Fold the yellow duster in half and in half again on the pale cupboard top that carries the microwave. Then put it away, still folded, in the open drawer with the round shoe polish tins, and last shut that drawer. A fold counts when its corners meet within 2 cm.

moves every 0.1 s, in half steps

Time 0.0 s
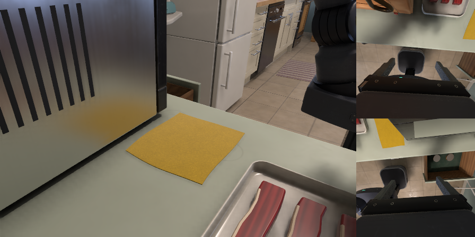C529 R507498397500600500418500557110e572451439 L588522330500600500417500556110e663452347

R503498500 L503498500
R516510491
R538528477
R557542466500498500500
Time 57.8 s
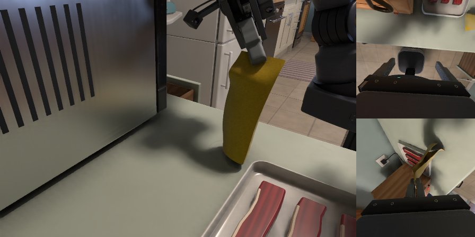C529 R530527338511551415548572550003e568454436 L588522330500600500417500556110e663452348

R506466501520526483500
R506482501517530485500
R504492502516532488500
R506496501515532487500
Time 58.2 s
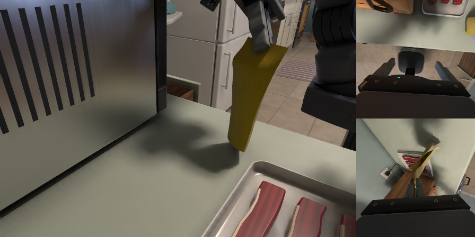C529 R530523338499562422567558546003e575450438 L588522330500600500417500556110e663452347

R506498501514532485500
R506500501512532486500
R504498502511534485500
R504496502510534483500
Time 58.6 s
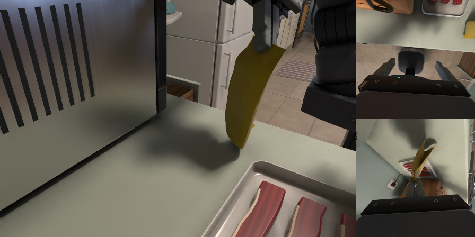C529 R531523338489570429582547533003e578449438 L588522330500600500417500556110e663452347

R504496502509534481500
R506498501507532482500
R506498501506532481500
R507498502503532480500
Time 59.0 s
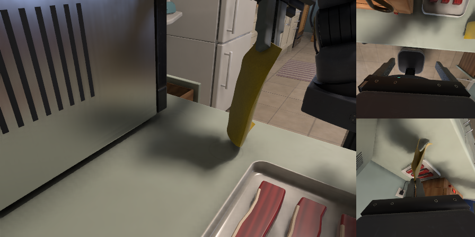C529 R531522339483575436593534514003e580448438 L588522330500600500417500556110e663452347

R505498504503532480500
R504498502500534480500
R506498501499534481500
R506500501496534481500
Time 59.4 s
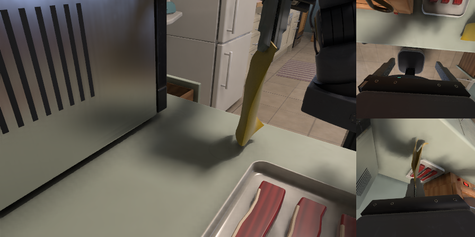C529 R532523339479578441598520491003e581448437 L588522330500600500417500556110e663452347

R506498501496532481500
R506498501494532482500
R504498502493532483500
R507498502490532483500
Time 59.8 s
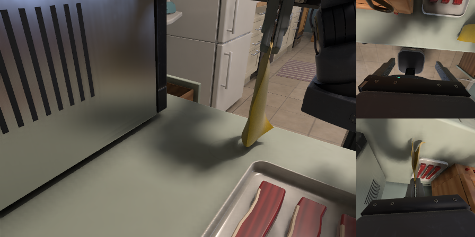C529 R532523339476578442595506468003e582447437 L588522330500600500417500556110e663452347

R507498502490532483500e512496496
R506500501491526487500
R504500499491520491500
R503498500492518493500
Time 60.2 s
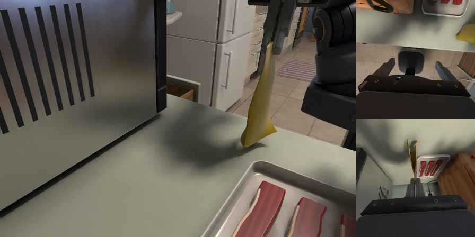C529 R533523339473577442588496453003e585446435 L588522330500600500417500556110e663452347

R506498501492520493500
R504496502489526491500
R504500505486526491500e544490473
R501512512487518489500
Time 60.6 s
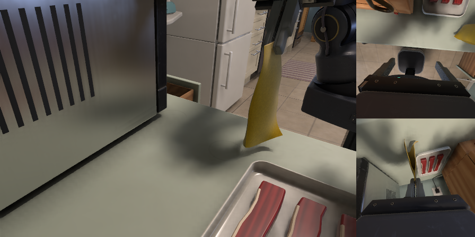C529 R534523339467573440578485439003e594444430 L588522330500600500417500556110e663452347

R497524520489508488500e491502501
R492526526491502487500 L501500502
R490526530491500487500
R486528535489498485500
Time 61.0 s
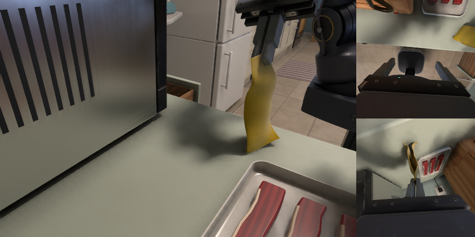C529 R531529345473572436574473439003e590445433 L588522330500600500417500556110e663452347

R483532542488496484500
R477536544485496483500
R475542543483496480500
R469548542483496480500
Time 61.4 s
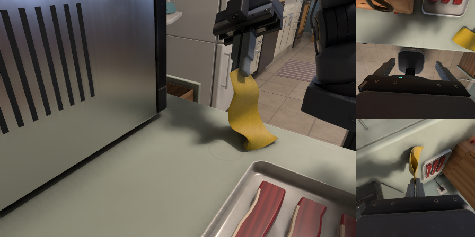C529 R526538353485568428571457445003e582447435 L588522330500600500417500556110e663452347

R466550542483496480500
R464552539483498480500
R461554538483498480500
R464550536487498482500
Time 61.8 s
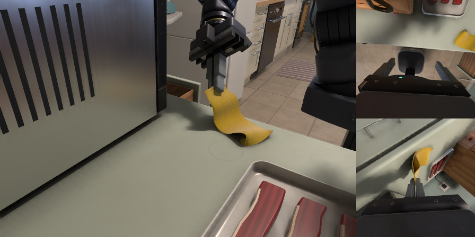C529 R518549361496560420565441452003e571452423 L588522330500600500417500556110e663452347

R466544532489500485500
R473536524492500489500
R480530520493500490500
R490514510
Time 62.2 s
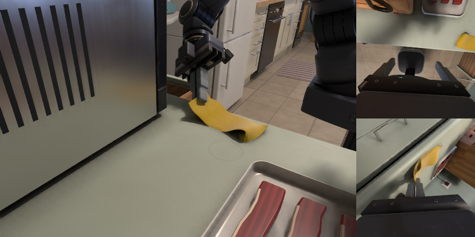C529 R513556366500556417560434455003e559460417 L588522330500600500417500556110e663452348

R498504504
hold
hold
R498498504
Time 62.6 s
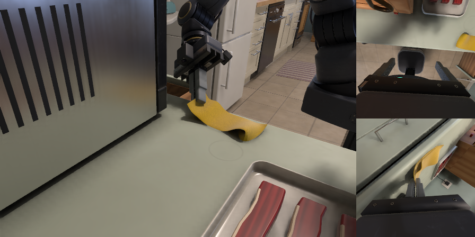C529 R512557366501556417560433456003e558461417 L588522330500600500417500556110e663452347

R491500509
R488500511
R490500510
R495498506
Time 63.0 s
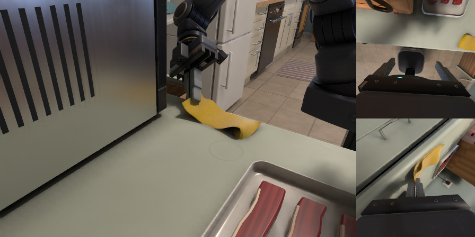C529 R509557368501556417560433456003e557462417 L588522330500600500417500556110e663452348

hold
hold
R503496500498500501510
R503494500498500501523
R504492499
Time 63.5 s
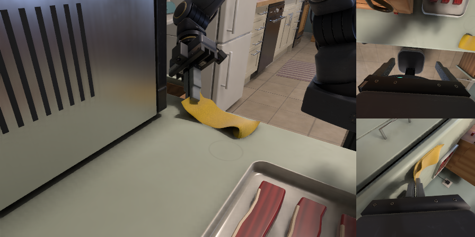C529 R509557368500555417560433456003e557462417 L588522330500600500417500556110e663452347

R503486500500500500529
R495476506
R486466515e510492503
R487462519502500503500
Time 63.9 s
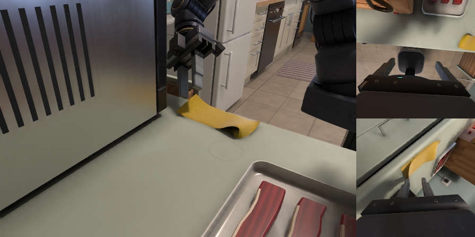C529 R507552370500555417560433456032e559461418 L588522330500600500417500556110e663452347

R492462516506500505510
R511454512514494512500
R530448503522488516500
R538462494525482514500
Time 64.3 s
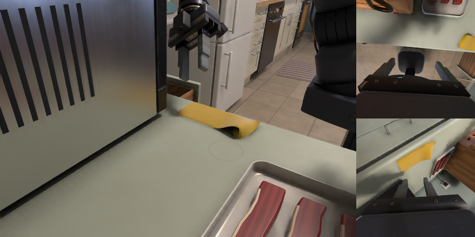C529 R510542372500564424568444453042e568454423 L588522330500600500417500556110e663452347

R535478490527476510505
R528490487529474509500
R529490486527474510505
R532490486528478512500
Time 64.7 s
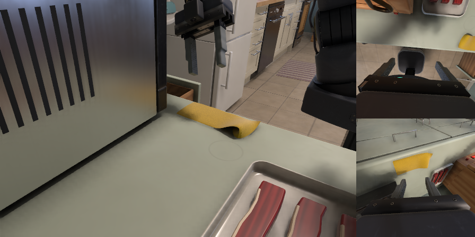C529 R516540369507578438580459456052e574451424 L588522330500600500417500556110e663452347

R531490485530482510506
R529492482533490508500
R526494481536498506506
R523494481538504504500
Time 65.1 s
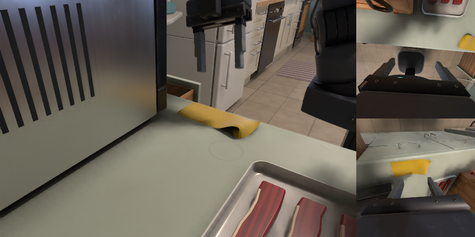C529 R521539366506590457584473454064e580448420 L588522330500600500417500556110e663452347

R520492480537506503506
R522492479538506504500
R523494481538506504506
R523494481538504504500
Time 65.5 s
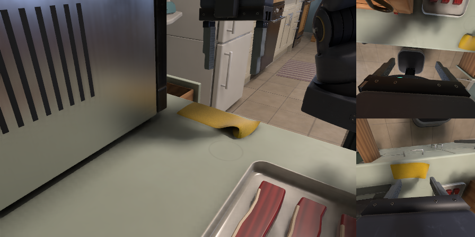C529 R525538361501599486582491444076e586449409 L588522330500600500417500556110e663452348

R520494483535502504500
R513496488524500502500
hold
hold
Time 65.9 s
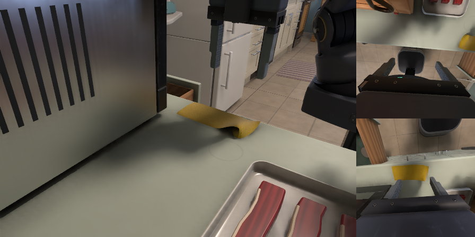C529 R527538359500600500582500443076e589451399 L588522330500600500417500556110e663452348

hold
R503498500500454500482
R503498500500408500500
R501498502500388500500
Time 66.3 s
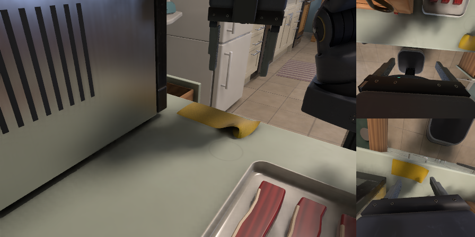C529 R527538359500600500598500482076e587451402 L588522330500600500417500556110e663452348

R501498502500386500500
R503498500499386498500
R503498500499384498500
R501498502500386500500
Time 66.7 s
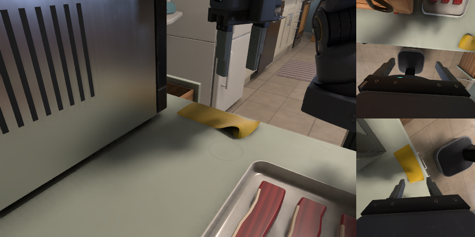C529 R527538359500600500585500552058e582450408 L588522330500600500417500556110e663452348

R503498500500386500500
R503498500500384500500
R503498500500386500500
R501498502500386500500
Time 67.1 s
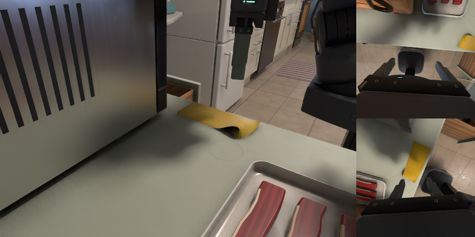C529 R527538359500600500518500598058e578451412 L588522330500600500417500556110e663452348

R501500502500392500500
R496510498500418500500
R488520494500448500500
R484526492500464500500
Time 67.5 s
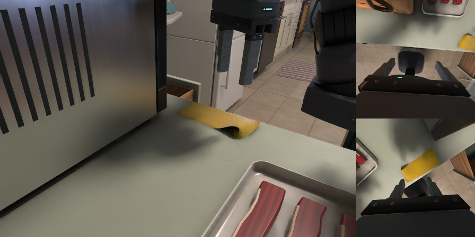C529 R525541358500600500456500590058e575452413 L588522330500600500417500556110e663452348

R484524492500468500500
R484524492500468500500
R482526493498466501500
R482526493498466501500
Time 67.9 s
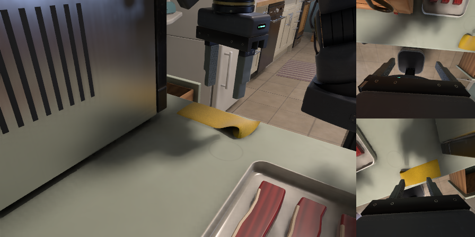C529 R521546356500600500436500577058e571455409 L588522330500600500417500556110e663452348

R482526493500468500500
R484532492500470500500
R487542492500472500500
R493544498500482500500
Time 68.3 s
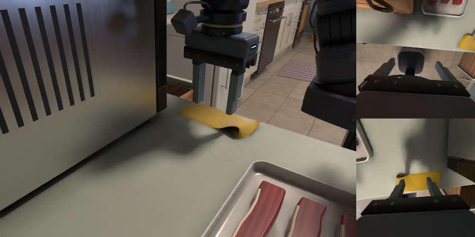C529 R518554355501600500421500561058e566459406 L588522330500600500417500556110e663452348

R497540500498492501500
R503532500
R503524500
R503518500
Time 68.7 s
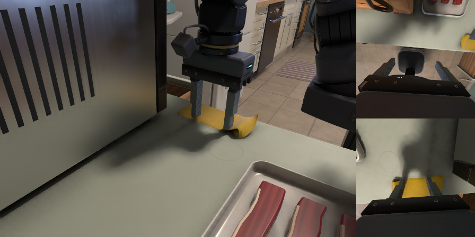C529 R517561355500600499420500560058e564461404 L588522330500600500417500556110e663452348

R503516500
hold
hold
hold
R503506500501500502493
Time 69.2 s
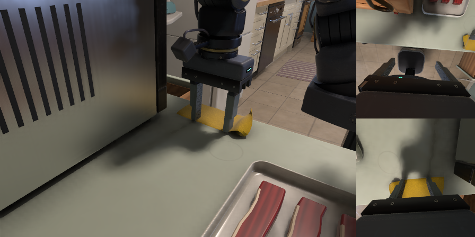C529 R517562355500600499420501560058e564462403 L588522330500600500417500556110e663452347

hold
hold
hold
R501504502500500500493
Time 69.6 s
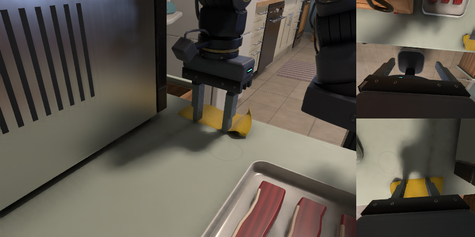C529 R518562355500600500420500560046e564462403 L588522330500600500417500556110e663452347

hold
hold
R504504502500500500492
hold
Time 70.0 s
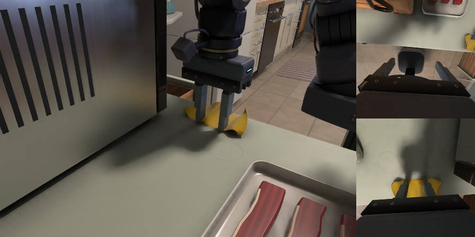C529 R517562355500600500420500560038e564462403 L588522330500600500417500556110e663452347

hold
hold
R504506502500500500493
R504504502
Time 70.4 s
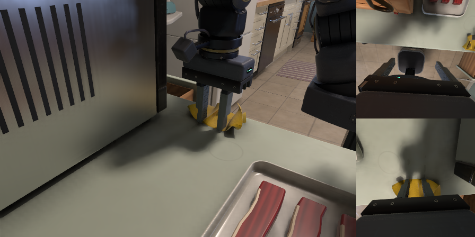C529 R518562355500600500420500560031e564462403 L588522330500600500417500556110e663452347

hold
hold
R501504502500500500492
hold
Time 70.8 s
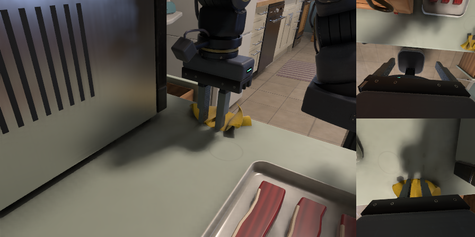C529 R517562355500600500420500560024e564462403 L588522330500600500417500556110e663452348

hold
hold
hold
hold
R504504502500500500511
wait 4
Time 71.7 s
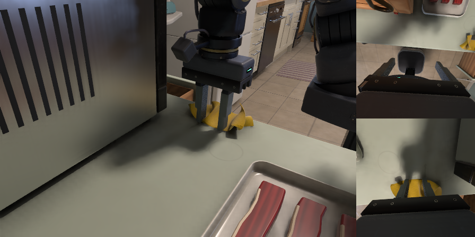C529 R518562355500600500420500560035e564462403 L588522330500600500417500556110e663452347

hold
R503504500500500500511
hold
hold
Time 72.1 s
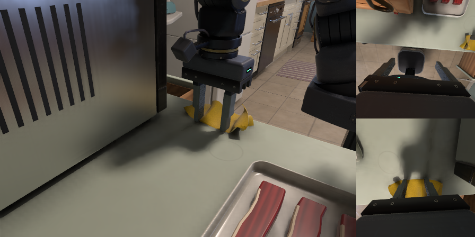C529 R518562355500600500420500560045e564462403 L588522330500600500417500556110e663452348

hold
R503504500501500502511
hold
hold
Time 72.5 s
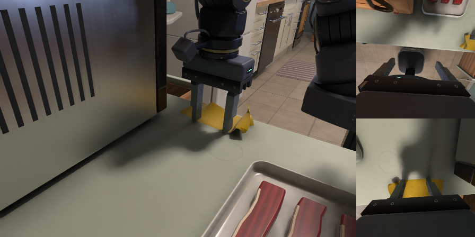C529 R517562355500600500420500560055e564462403 L588522330500600500417500556110e663452347

hold
R503502500500500500508
hold
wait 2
R504494502
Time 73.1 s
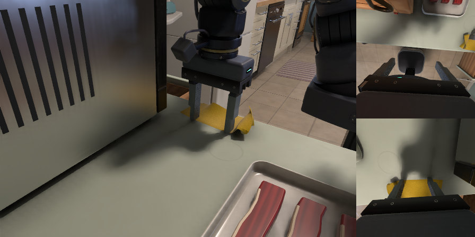C529 R517562355500600500420500560063e564462403 L588522330500600500417500556110e663452348

R504486502500500500503
R505466504
R505454504
R504464505
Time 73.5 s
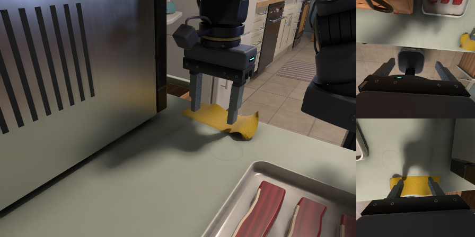C529 R518556355500600500420500560066e565460405 L588522330500600500417500556110e663452348

hold
hold
hold
R496512505500508500486e499506488
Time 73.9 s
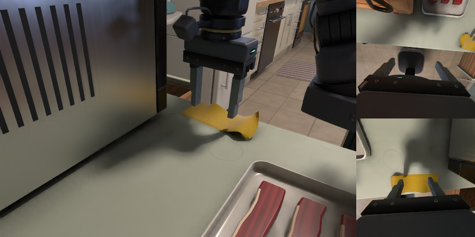C529 R518555355500600500420500560066e566459406 L588522330500600500417500556110e663452348

R490526510500514500500
R491530509
R495524506500504500500
R500518503
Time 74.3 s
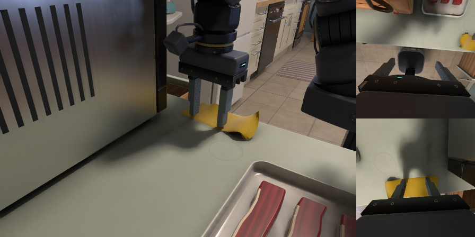C529 R516561357500600500424500565052e564461404 L588522330500600500417500556110e663452348

R502514503
R512508513500496500500
R521502529500490500500
R528502534500482500500
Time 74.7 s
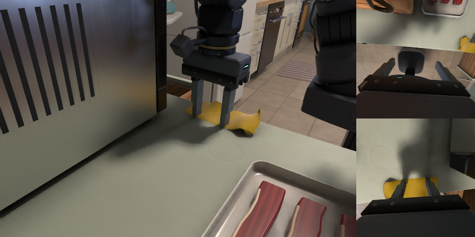C529 R518562360500600500421500561052e565460405 L588522330500600500417500556110e663452348

R527502530500474500500
R520502517500468500500
R515502507500462500500
R512502499500462500500
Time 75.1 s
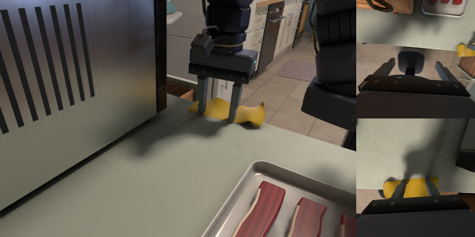C529 R521562363500600500409500541052e566458410 L588522330500600500417500556110e663452348

R510502497500460500500
R510502497500460500500
R510502497500460500500
R511502495500460500500
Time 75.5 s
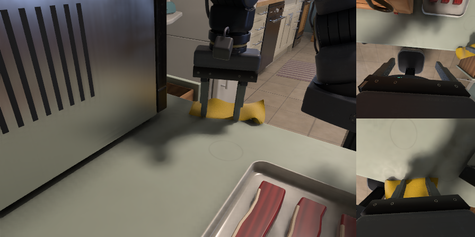C529 R523562362500600500402500518052e565458411 L588522330500600500417500556110e663452348

R510502493500460500500
R508502494500460500500
R508502494500460500500
R508502494500460500500
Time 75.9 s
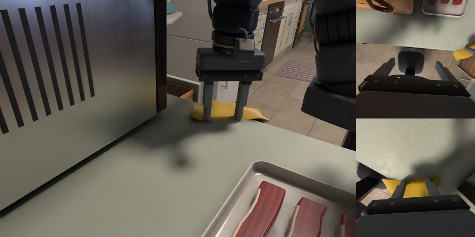C529 R524562361500600500401500486052e564458412 L588522330500600500417500556110e663452348

R508502494500460500500
R508502494500460500500
R509502491500460500500
R507502490500460500500
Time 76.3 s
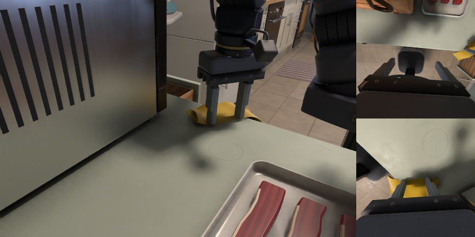C529 R525562359500600500409500460052e563459412 L588522330500600500417500556110e663452348

R507502485500460500500
R505502484500460500500
R507502482500460500500
R505502479500460500500
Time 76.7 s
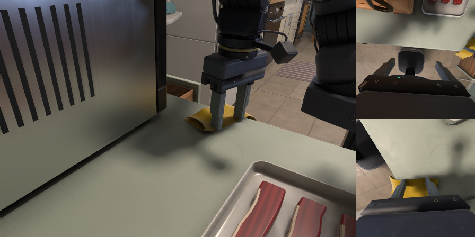C529 R526562356500600500421500438052e561460412 L588522330500600500417500556110e663452348

R500502473500462500500
R494502465499468498500
R488502457499474498500
R487502458500480500500
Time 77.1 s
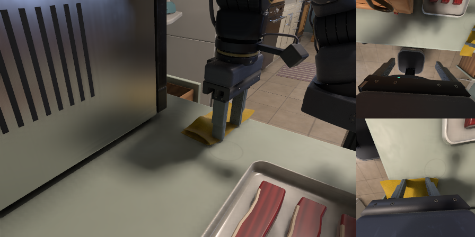C529 R524562348500600500439500421052e559464408 L588522330500600500417500556110e663452348

R489502461500484500500
R495502476
hold
hold
hold
